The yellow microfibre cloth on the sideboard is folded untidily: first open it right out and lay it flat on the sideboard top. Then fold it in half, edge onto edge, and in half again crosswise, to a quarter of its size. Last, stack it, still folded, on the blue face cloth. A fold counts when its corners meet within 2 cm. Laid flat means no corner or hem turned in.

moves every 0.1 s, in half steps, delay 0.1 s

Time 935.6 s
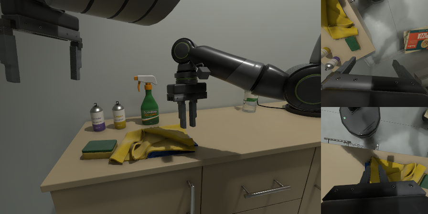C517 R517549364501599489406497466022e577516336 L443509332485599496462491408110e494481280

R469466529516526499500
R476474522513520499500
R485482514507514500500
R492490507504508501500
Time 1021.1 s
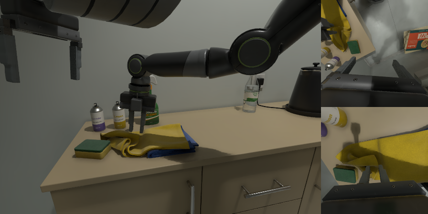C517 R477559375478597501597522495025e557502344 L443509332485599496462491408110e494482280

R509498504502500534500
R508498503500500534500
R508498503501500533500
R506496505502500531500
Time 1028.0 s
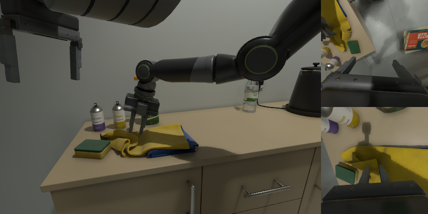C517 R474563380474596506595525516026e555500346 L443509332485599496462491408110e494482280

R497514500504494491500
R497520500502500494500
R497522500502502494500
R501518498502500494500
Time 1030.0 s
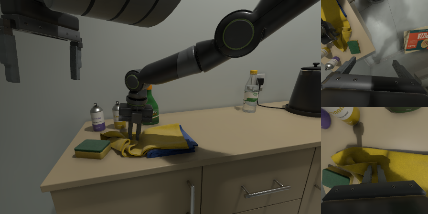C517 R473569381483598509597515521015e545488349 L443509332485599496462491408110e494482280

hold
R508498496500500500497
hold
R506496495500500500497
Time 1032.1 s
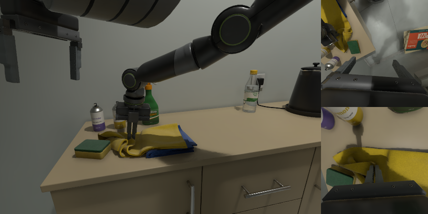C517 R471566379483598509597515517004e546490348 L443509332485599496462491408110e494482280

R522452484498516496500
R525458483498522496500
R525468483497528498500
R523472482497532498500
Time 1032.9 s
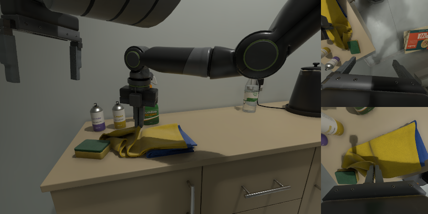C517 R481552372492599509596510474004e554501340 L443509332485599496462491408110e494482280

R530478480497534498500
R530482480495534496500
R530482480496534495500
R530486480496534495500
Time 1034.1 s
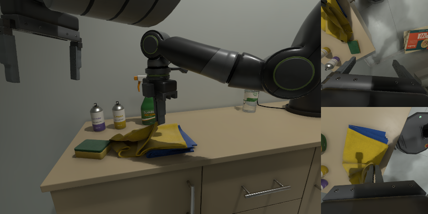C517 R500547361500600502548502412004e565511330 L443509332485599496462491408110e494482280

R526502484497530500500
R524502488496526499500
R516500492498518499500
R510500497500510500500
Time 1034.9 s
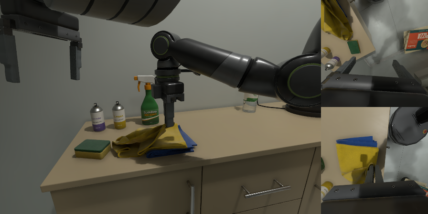C517 R505548359500600500529500404004e568513327 L443509332485599496462491408110e494481280

hold
hold
R510508497500506500500
R520520497500514500500
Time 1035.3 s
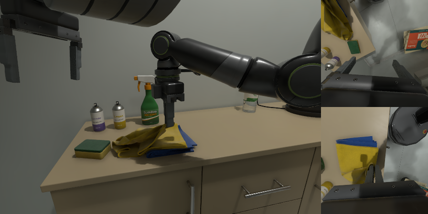C517 R505548358500600500527500404004e569514327 L443509332485599496462491408110e494481280

R528528496500518500500
R531530495500520500500
R526530494500518500500
R520528497500514500500
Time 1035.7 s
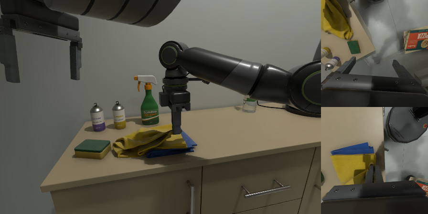C517 R511555358500600500514500401004e574517324 L443509332485599496462491408110e494482280

R517526497500510500500
R514526498500508500500
R511526498500508500500
R510522497500506500500
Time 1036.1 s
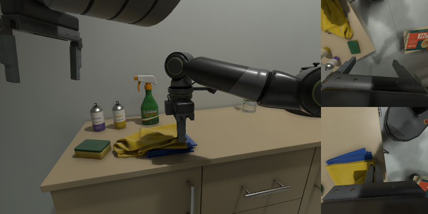C517 R514561358500600500507500400004e577518323 L443509332485599496462491408110e494481280

R507512498500504500500
R504504498
hold
hold
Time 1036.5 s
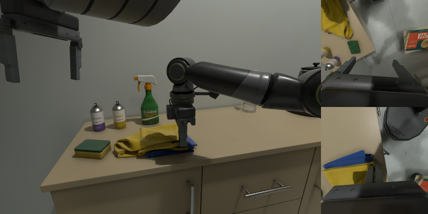C517 R514563358500600500505500400004e578518322 L443509332485599496462491408110e494481280

R501502498
R504508498
R504506498
hold
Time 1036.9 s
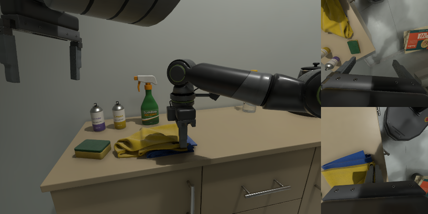C517 R515565357500600500505500400004e579519322 L443509332485599496462491408110e494481280

hold
R501500498500500500514
hold
hold
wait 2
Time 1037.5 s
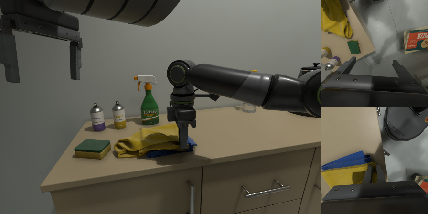C517 R515565357500600500505500400018e579519322 L443509332485599496462491408110e494481280

hold
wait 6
R501492498
R502480497
R504470498
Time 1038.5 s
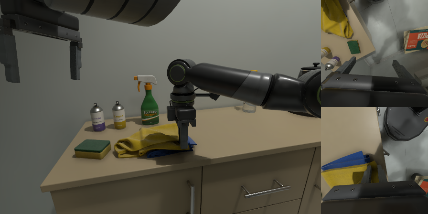C517 R515563357500600500505500400018e578519322 L443509332485599496462491408110e494481280

R504466498
R502466497
R502470497
R504478498
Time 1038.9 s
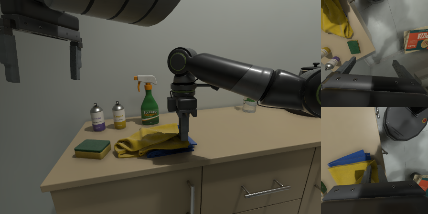C517 R515556357500600500505500400018e577518322 L443509332485599496462491408110e494481280

hold
hold
R501498498
R501498498
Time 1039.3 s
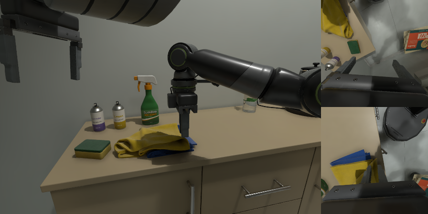C517 R515555357500600500505500400018e577518322 L443509332485599496462491408110e494481280

R501498498500500500512
R491488499
R480476500
R463466500500500503500
R444460502
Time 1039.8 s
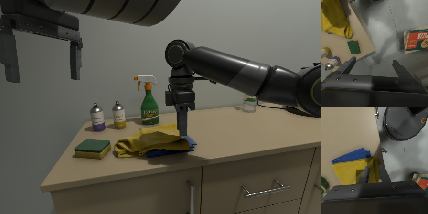C517 R512551357500600500505500400030e573516324 L443509332485599496462491408110e494481280

R432464502499500504500
R425474505499500509500
R424480506499500512500
R426482506499500512500
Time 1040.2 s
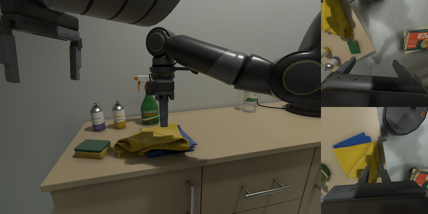C517 R496545358495600499505499400030e562509330 L443509332485599496462491408110e494481280

R442484505499500509500
R459488505
R479494502499500504500
R494496498
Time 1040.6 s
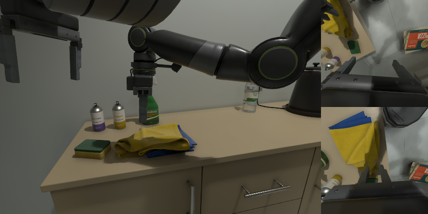C517 R484542360491600498505499400030e556504334 L443509332485599496462491408110e494482280

R501498498
hold
hold
hold
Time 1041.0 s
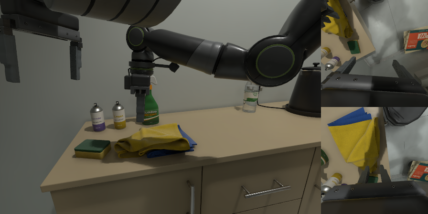C517 R484542360489599498505499400030e556504334 L443509332485599496462491408110e494482280

R498506499500506497500
R497514498501512496500
R492522497500516493500
R488528499500522490500
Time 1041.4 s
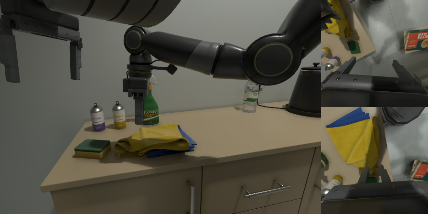C517 R482546359493600499497498400030e554503334 L443509332485599496462491408110e494482280

R486532499499526487500
R486536499499528487500
R487532498500526490500
R490528497500522490500
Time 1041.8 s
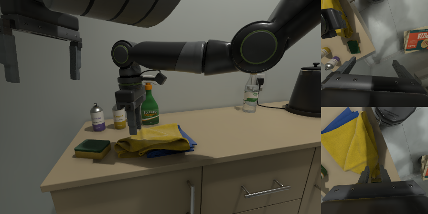C517 R478554359502600499477499403030e548496337 L443509332485599496462491408110e494482280

R494520498500518493500
R497512498501512496500
R501504498500506497500
R503498500
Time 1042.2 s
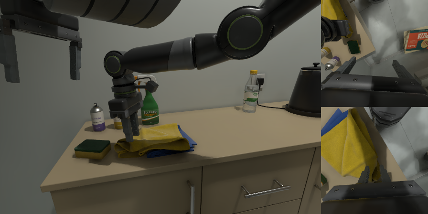C517 R477557359507600498467501406030e543489339 L443509332485599496462491408110e494482280

hold
hold
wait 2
R507496498
hold
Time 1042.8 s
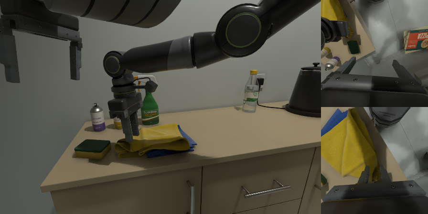C517 R477557360507600498467501406030e543490339 L443509332485599496462491408110e494482280

R507496498
hold
R505498496
hold
R505500496502498501496
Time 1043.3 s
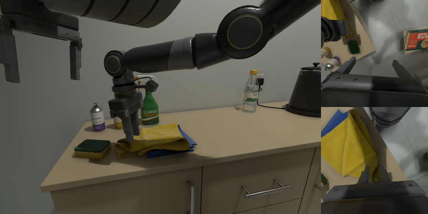C517 R477557359507600498467500406030e543490339 L443509332485599496462491408110e494482280

R505502496506494502500
R504506495510488503500
R503508492514482501500
R503510492517478500500
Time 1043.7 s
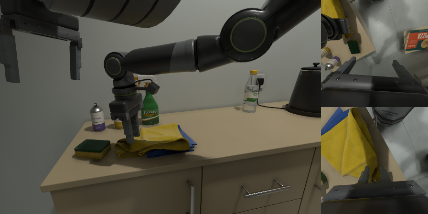C517 R477559359506600504474505404029e544493336 L443509332485599496462491408110e494482280

R503512490520478503500
R503512490520478503500
R503512490518478503500
R502510494515482503500
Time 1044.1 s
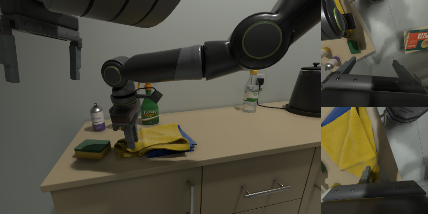C517 R477562357503598519490519402026e547497328 L443509331485599496462491408110e494482280

R504506495512488501500
R502502497507494500500
hold
hold
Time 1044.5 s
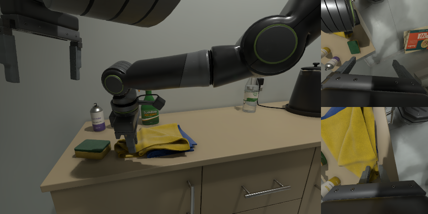C517 R477563356500597526498526404026e548498325 L443509332485599496462491408110e494482280

hold
hold
R503498500
hold
R502498501
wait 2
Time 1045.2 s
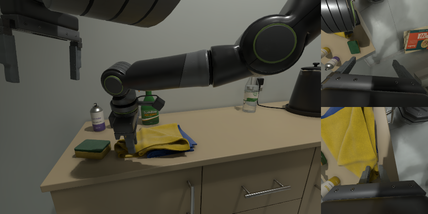C517 R477563356500597526497526404026e548498326 L443509332485599496462491408110e494482280

hold
R507508498
R510518497
R508520499
R507516498
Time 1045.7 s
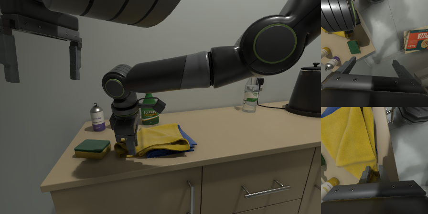C517 R477566356500597526497526404026e548498326 L443509331485599496462491408110e494482280

R506508499
R504502498500498500500
hold
hold
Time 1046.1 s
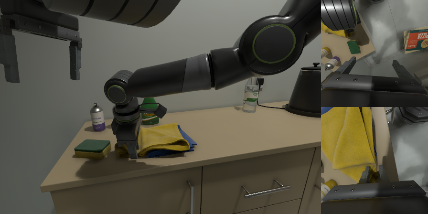C517 R478568356500597526498526404026e548498326 L443509332485599496462491408110e494482280

R503496500504504501508
R504496501508508499500
R503496502513512499500
R503496502517514500500
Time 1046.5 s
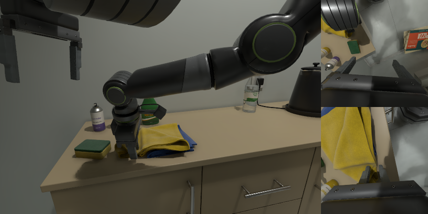C517 R478568356502595530494530405026e546497325 L443509332485599496462491408110e494482280

R506496502518514499500
R505494504518514499500
R504496501514512498500
R504496501508508499500
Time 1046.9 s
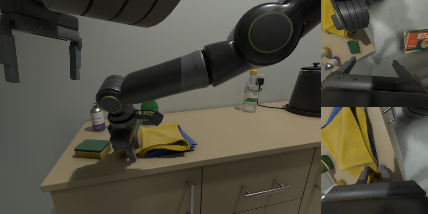C517 R477568357506590542485543411034e542491324 L443509331485599496462491408110e494482280

hold
hold
R507496498500500500500
hold
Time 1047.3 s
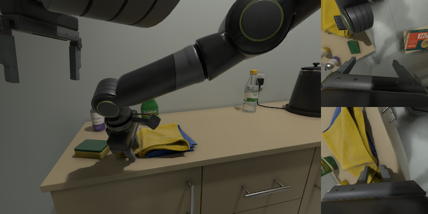C517 R477568357508589545483545413034e540489325 L443509332485599496462491408110e494482280

hold
hold
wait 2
R508498499
R508502499
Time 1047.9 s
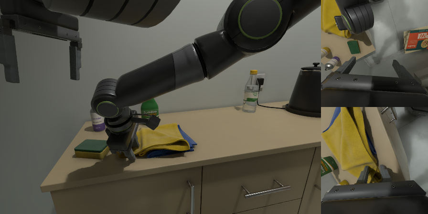C517 R477568357508589545483545413034e539489325 L443509331485599496462491408110e494482280

hold
hold
hold
R508496499500500500497
hold
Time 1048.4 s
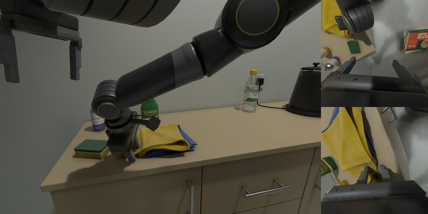C517 R477569357509589545483545413034e538487325 L443509331485599496462491408110e494482280

hold
hold
hold
R507496500502500501497
hold
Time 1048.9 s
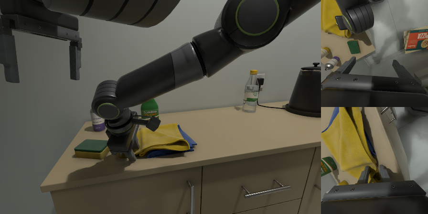C517 R477569357508589545483546413028e538487325 L443509331485599496462491408110e494482280

R507494498500500500497
hold
R507494500499500502497
hold
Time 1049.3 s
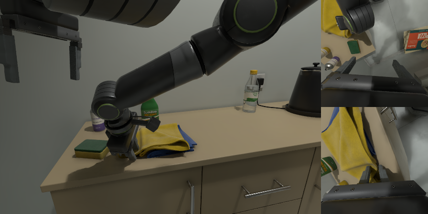C517 R477569357508589545482545413022e539487325 L443509331485599496462491408110e494482280

R510496500500500500497
R508494499
R507494498500500500497
hold
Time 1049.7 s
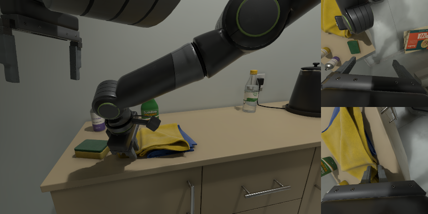C517 R477569357508589545482545413016e539487325 L443509331485599496462491408110e494482280

R507494498500500500497
R508496499
R507494500500500500497
hold
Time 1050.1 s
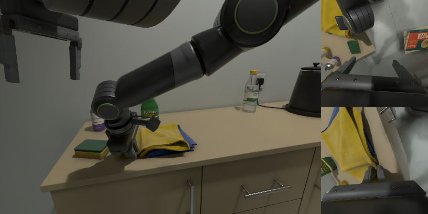C517 R477569357509589545482545413010e538486326 L443509331485599496462491408110e494482280

R508494499502500501497
hold
R508496499499500502497
hold
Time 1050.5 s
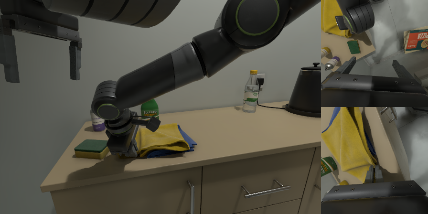C517 R477569357508589545482546413003e539488325 L443509331485599496462491408110e494482280

hold
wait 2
R508494499500500500507
hold
hold
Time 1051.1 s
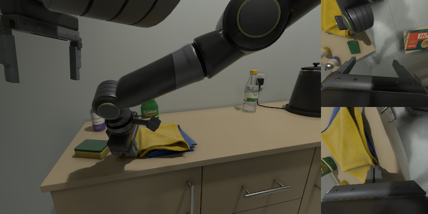C517 R477569357508589544482545413003e539488325 L443509331485599496462491408110e494482280

hold
R507496498500500500507
hold
hold
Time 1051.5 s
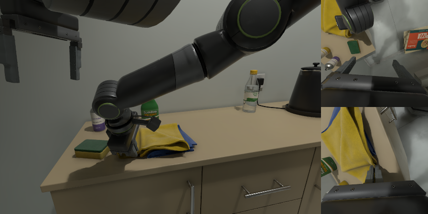C517 R477569357508589545482545413004e539487325 L443509331485599496462491408110e494482280

hold
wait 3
R506484502494496501500
R509470504486494502500
R512460507480492503500
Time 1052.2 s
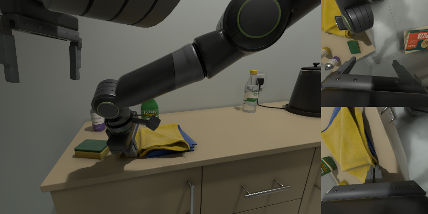C517 R477567357507591542484542411004e544494324 L443509331485599496462491408110e494482280

R513458509479490505500
R515462513484482501500
R519470519491472499500
R520474520496466499500
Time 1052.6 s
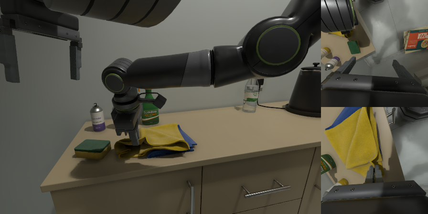C517 R480559360502595530494530405004e551501325 L443509332485599496462491408110e494482280

R524478522497466500500
R525480523498464499500
R525480523500464500500
R522480524500464500500
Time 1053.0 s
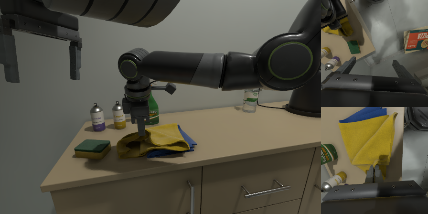C517 R484554365494596527520528406004e558507325 L443509332485599496462491408110e494482280

R524482525498464499500
R525484523498464499500
R525486523498464499500
R526488522498464499500
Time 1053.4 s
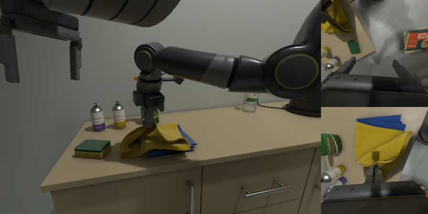C517 R489551371487596524545527415004e564510329 L443509332485599496462491408110e494482280

R525490523499464502500
R524494522500464503500
R524498522502464504500
R524500522504464505500
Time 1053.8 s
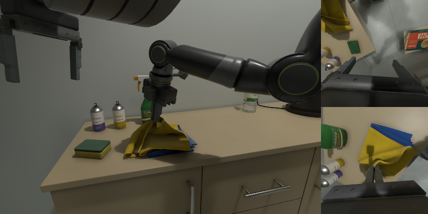C517 R494549376480596519567527431004e571514334 L443509332485599496462491408110e494482280

R525502520502466507500
R523504519502466507500
R522508521504464508500
R524508522504464508500
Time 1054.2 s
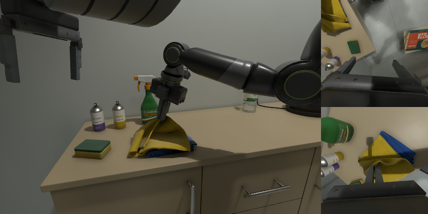C517 R499550381471595515581532452004e579516339 L443509332485599496462491408110e494482280

R525510520502464507500
R523510519502464507500
R525512520502466507500
R524510518502468507500
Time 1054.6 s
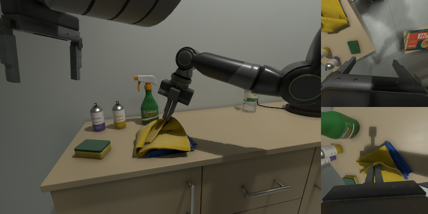C517 R504553386463593508590538476004e588517346 L443509332485599496462491408110e494481280

R523508516502470507500
R518506513504476505500
R511504508502484504500
R506502502500492503500
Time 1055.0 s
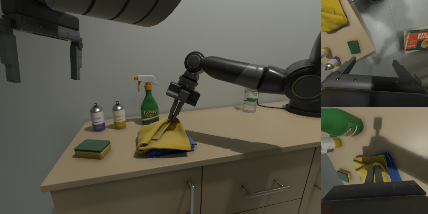C517 R508555390458591501591542496004e594517351 L443509332485599496462491408110e494481280

hold
hold
hold
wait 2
R498498496501498498500
